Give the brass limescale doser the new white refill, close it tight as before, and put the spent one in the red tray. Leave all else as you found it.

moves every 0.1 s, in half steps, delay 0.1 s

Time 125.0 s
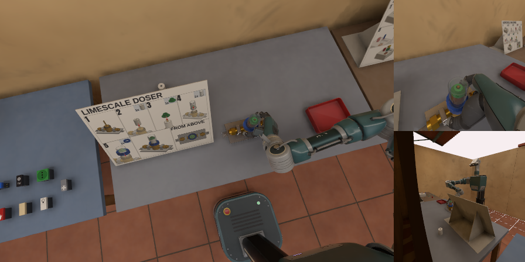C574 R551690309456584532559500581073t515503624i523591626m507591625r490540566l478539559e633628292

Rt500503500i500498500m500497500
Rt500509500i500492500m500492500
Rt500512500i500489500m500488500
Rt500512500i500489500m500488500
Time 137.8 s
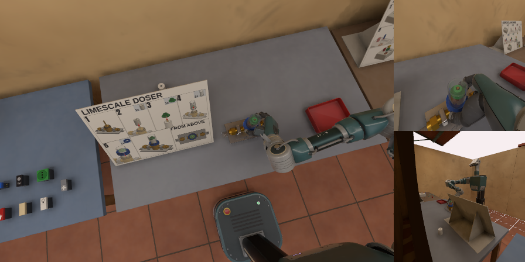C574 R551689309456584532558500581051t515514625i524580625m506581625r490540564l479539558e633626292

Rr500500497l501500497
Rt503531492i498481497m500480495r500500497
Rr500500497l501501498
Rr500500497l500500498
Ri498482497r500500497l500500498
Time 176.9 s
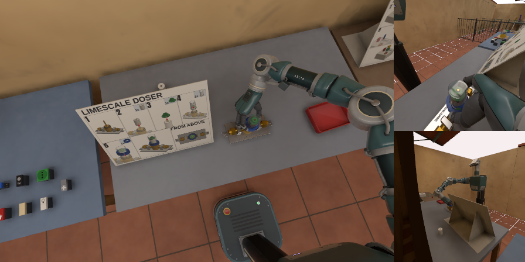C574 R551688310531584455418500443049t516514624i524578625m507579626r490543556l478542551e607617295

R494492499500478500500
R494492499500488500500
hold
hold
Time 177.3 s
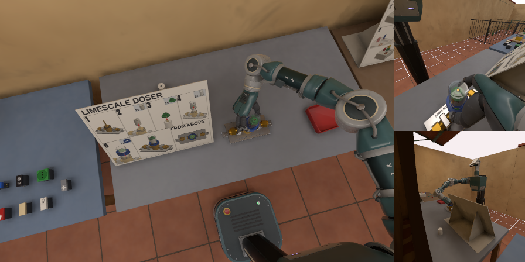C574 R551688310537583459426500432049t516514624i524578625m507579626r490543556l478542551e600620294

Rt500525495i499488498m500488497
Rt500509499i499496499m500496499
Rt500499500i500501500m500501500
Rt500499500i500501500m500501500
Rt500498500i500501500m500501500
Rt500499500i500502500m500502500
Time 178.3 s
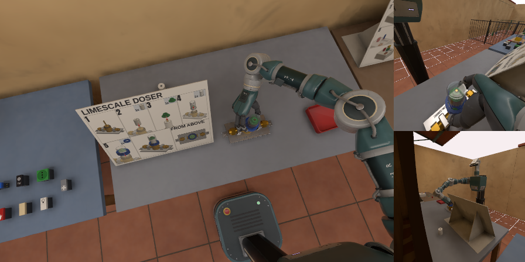C574 R550687311537584459426500433065t515506624i524586625m507586626r490541557l478541551e599620294

R501500496500502500500r500500503l501499506
R500502498500508500500t500501500r500500502l501499504
R500504498502516500500r500500502l501499504
R500504498502526500500r500500502l500500502
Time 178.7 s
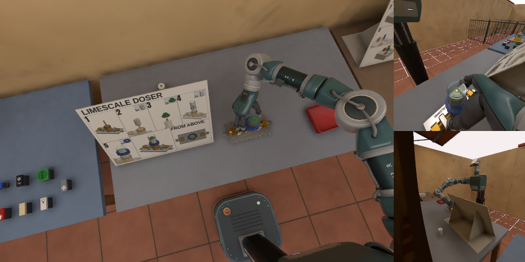C574 R550687311536584458425499434074t515502624i524591625m506591626r490540563l479539557e600620294

R502500498500534500500r500500502
R504498499500538500500r500500502e562502505
R502498498500538500500
R502500498500538500500
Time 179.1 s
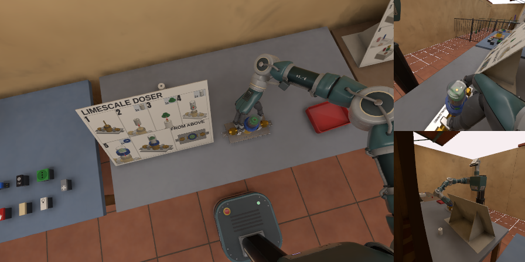C574 R550688311526584452412500453074t515502624i524591625m506591626r490540565l478539559e611618295

R502498500500540500500
R502498498500540500500
R503498496502538502500
R503500496502538500500
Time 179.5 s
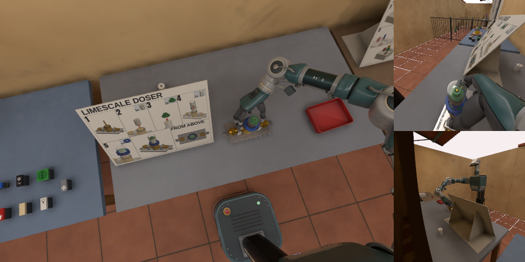C574 R550688311512583446402500479074t515502624i524591625m506591626r490540566l478539559e624616295

R502498498500538500500
R502498498500538500500
R505500497500538500500
R505500497500538500500
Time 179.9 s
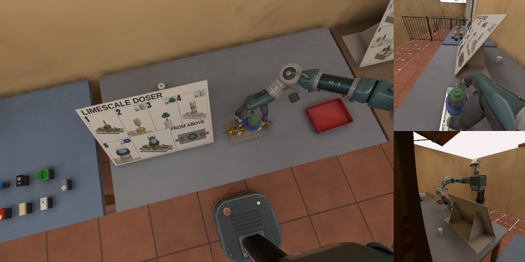C574 R550688311496584445400500507074t515502624i524591625m506591626r490540566l478539559e635614293

R502500498500538500500
R503500496500538500500
R503498496502538500500
R503498496502538500500
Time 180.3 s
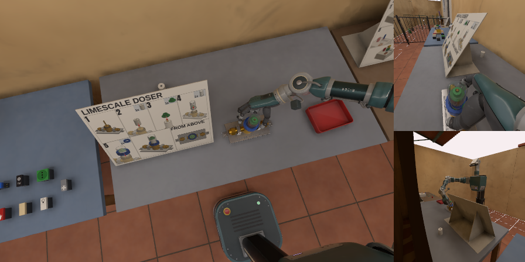C574 R551688311481583448406500534073t515502624i524591625m506591626r490540566l478539559e644610290

R501498496500538500500
R501500494500538500500
R501500494500538500500
R501498494500538500500
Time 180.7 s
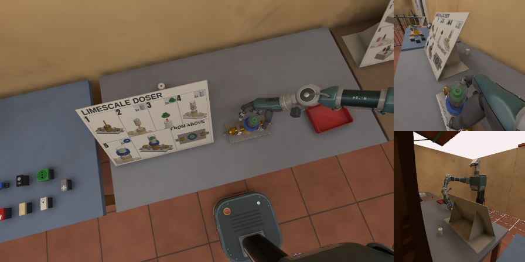C574 R551688311466584457421500562074t515502624i524591625m506591626r490540566l478539559e649602287

R499498494500538500500
R501498494500538500500
R501500494500538498500e484466498
R501500494500538498500
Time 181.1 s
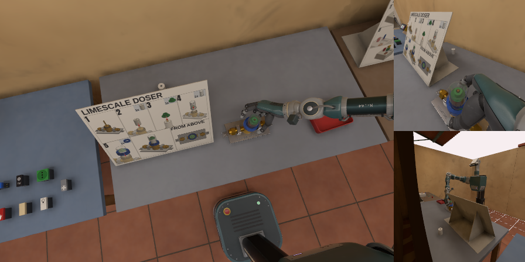C574 R551687310455583468441500581073t515502624i524591625m506591626r490540566l478539559e646594287

R501500494500538498500
R501498494500538500500e496496501
R499500494500538500500
R501500494500538500500e503518505
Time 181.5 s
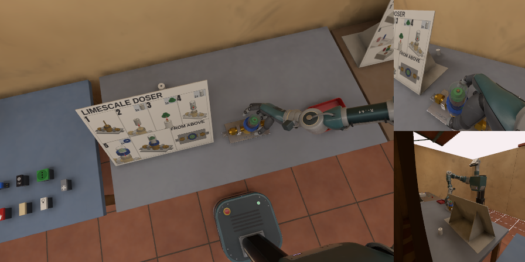C574 R551687310449583479463500593073t515502624i524591625m506591626r490540566l478539559e644592287

R499500494500536498500e501526506
R499500496500538498500
R497500493502538500500e497538510
R497500493502538500500e499548510
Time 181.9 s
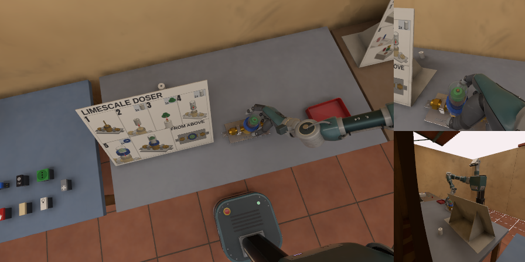C574 R551687310446584496493500600073t515502624i524591625m506591626r490540566l478539559e644598289

R499500494500538500500e497550510
R497500493500538500500e484544512
R497500493500538500500e480548511
R497500493500538500500e476548511
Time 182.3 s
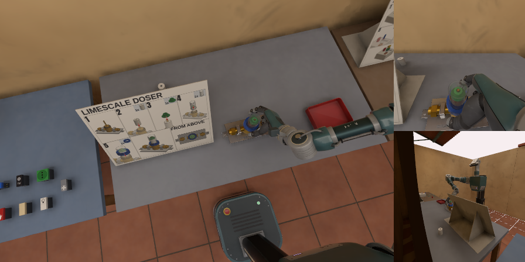C574 R551688310446584511521500598073t515502624i524591625m506591626r490540566l478539559e641608291

R497500495500538500500e474554510
R497500495500538500500e471554508
R497500493500536500500e473552506
R497498493502530498500e473546504
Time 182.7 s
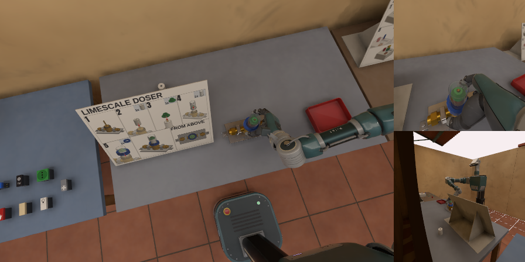C574 R551688310451584525547501588073t515502624i524591625m506591626r490540566l478539559e635619293

R497498495502522498500
R496500497500512500500
hold
hold
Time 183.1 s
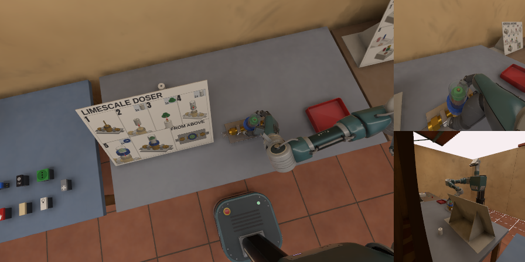C574 R551688309456584531558500581073t515502624i524591625m506591626r490540566l478539559e632623293

hold
R500500498t500505500i499496500m500495500e507512497
R501500496t500507500m500497499r500500499e511520496
Rt500502500i500498500m500499500r500500501e511518496
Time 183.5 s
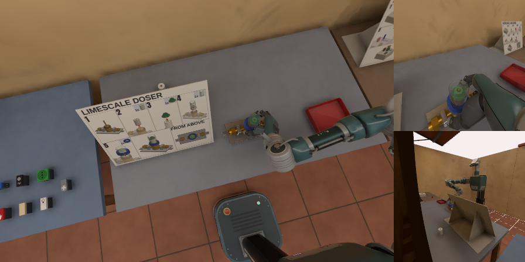C574 R551688309456584531558501581066t515507624i523588625m506588625r490540566l478539559e633625293

Rt500504500i500495500m500495500r500500501
R498500498t500509500i500489500m500489500
Rt500511500i500488500m500488500
Rt500511500i500488500m500492500
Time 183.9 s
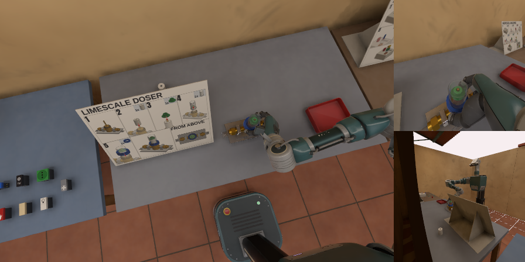C574 R551688309456584532558500581054t515512624i524581625m506581625r490540567l478539559e633626292

Rt500507500i500497500m500497499r500500499
Rt501519497i499492499m500492498r500500497l501500498
Rt502531493i498486497m500486496
Rt503531493i498484497m500485496r500500497l501500497
Rt503532492i498481497m500482495r500500497
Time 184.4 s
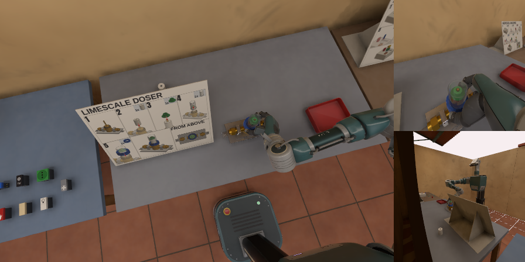C574 R551688309455584531558501581050t515515625i524580626m506580625r490540564l479539558e633626292

R498498498500492500500r500500497l500500498
R500498498500484500500r500500497l500500498e529504492
R500498500500474500500r500500497l500501498e546510487
R500498500502466500500
